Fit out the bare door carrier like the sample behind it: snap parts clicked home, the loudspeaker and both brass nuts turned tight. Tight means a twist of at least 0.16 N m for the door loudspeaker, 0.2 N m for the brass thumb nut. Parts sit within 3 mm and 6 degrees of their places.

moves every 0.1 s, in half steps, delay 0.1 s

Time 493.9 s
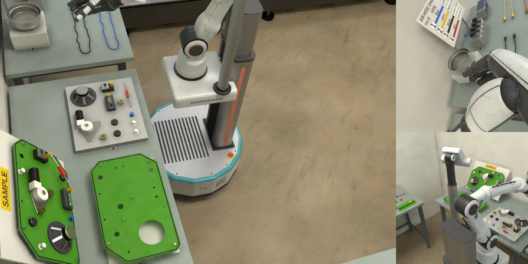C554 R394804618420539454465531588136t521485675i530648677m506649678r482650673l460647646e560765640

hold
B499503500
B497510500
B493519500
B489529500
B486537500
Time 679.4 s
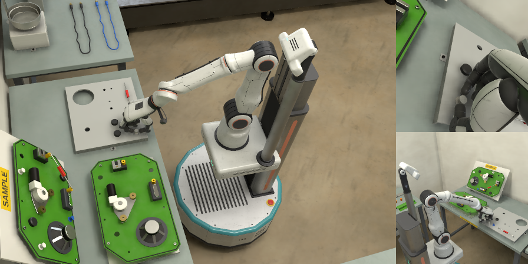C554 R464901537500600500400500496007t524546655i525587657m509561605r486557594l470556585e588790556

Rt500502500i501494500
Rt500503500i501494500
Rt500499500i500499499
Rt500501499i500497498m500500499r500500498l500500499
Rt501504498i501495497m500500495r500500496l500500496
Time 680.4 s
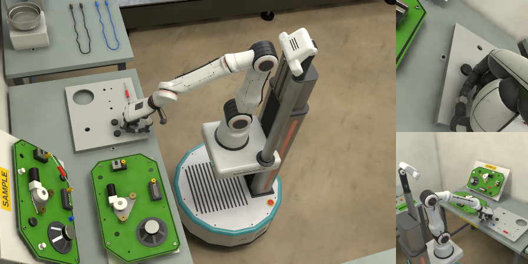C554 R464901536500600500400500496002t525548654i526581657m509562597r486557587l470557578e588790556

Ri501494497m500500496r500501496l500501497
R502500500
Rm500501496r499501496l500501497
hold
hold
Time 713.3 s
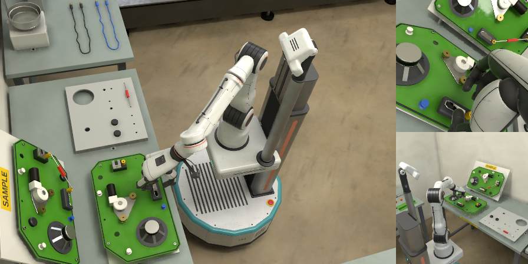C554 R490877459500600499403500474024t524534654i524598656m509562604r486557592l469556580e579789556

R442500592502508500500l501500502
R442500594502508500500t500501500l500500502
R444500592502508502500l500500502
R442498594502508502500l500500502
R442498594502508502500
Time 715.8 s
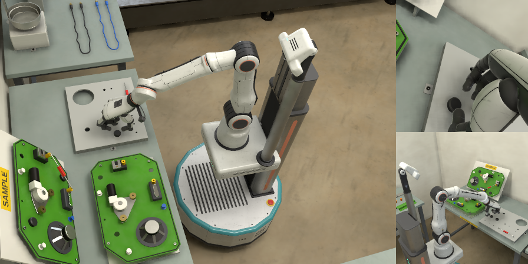C554 R443895533499600500400499496024t524535654i524598656m509562605r486557593l470555584e569789554

R502520500
R502514502t500503500i500497500
R502508502t500505500i500495500
Ri500495500
R500500500t501503500i501495500
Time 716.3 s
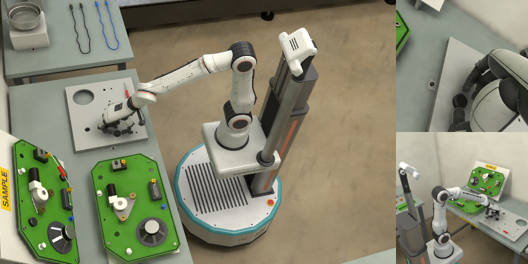C554 R443901533499600500400499496018t524538654i524594656m509562605r486557593l470555584e567790553

Rt501502500i501495500
Rt501502500i501495500
Rt500502500i500495500
Rt500499500i500499500
Rt500502499i500497498m500500499r500500499l500500499
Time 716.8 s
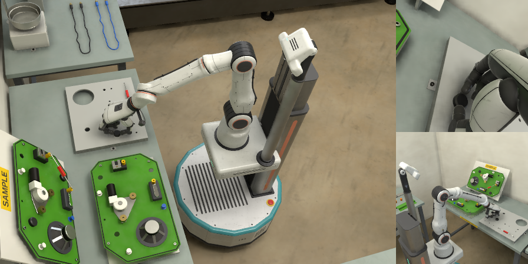C554 R443901532499600500400499496013t524541655i525589657m509562605r486557593l470555584e567790553

Rm500500496r500500497l500501497
Rt500505499i500496499m500500495r500500496l500500496
Rt500504499m500500496r500500496l500501497
Rm500500497r499501497l500501498
Ri501496499
Rl501500499
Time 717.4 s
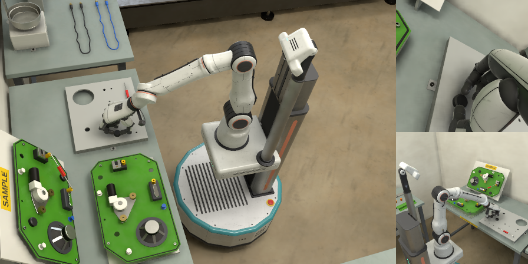C554 R443901532499600500400499496012t524541655i525588657m509562599r486557588l469557580e567790553

Rt501505498i501496498m500500499r500501498l501500499
Rm500500498l501500498
R502498500t501506498i501495498m500501497r500501497
R502484500i501494498m500501497l500500498
R502464500500498500500t501508498i501493498m500501497r500501497l500501498
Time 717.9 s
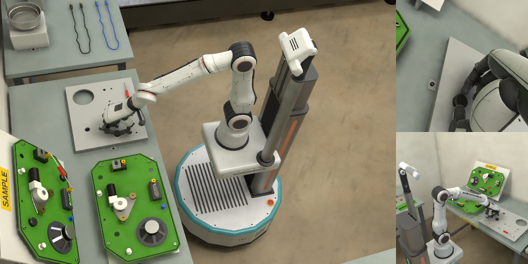C554 R443900532499600500400499496012t524542655i525588657m509563595r486559585l470557577e568790553

R503438496t501509497i501492497m500500497l500501498
R504420487500498500500t501510497i501491497m500500497r500501497l501501498
R506414463500496500500
R508420439500494498500t501511496i501490496m500501498r499501498l500501498
R510444417500494498500
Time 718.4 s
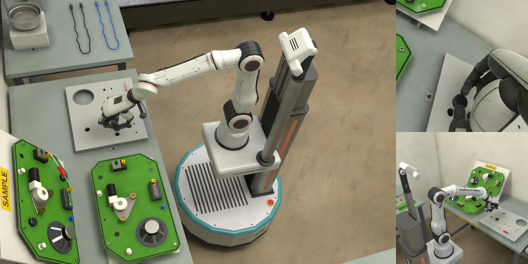C554 R444880525499600500400499493012t524542655i525587657m509563591r486560582l469559574e575789554

R510468402500494498500i502490495m500501498r500501498l500500498
R512486394498494500500
R514496395498494500500
R516500393498492500500
R514500393498492500500
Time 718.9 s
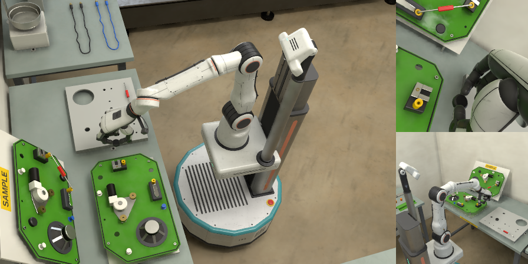C554 R448876496499600501401499487013t524542655i525587657m509564589r486560580l469559572e570789551

R514498395498494500500
R516498395498494500500
R516498395498492500500
R514498395498492500500
R512498393496492499500
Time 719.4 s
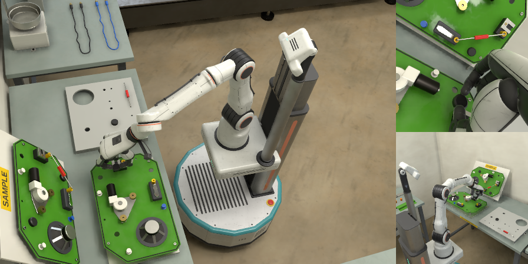C554 R451876467499600501402500481013t524542655i525587657m509564589r486560580l469559572e562792542

R514498395496492499500
R515498397498494500500
R516498395498494502500
R513498397498492502500
R514498395
